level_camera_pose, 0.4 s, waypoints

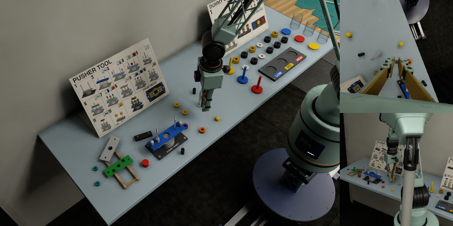R 157 1096 961, -1 100 1, 14 1 -99, 14. Base. Camera 1197, 0 77 64, 100 0 0
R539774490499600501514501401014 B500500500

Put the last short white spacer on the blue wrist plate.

R511754470500600500556500417000
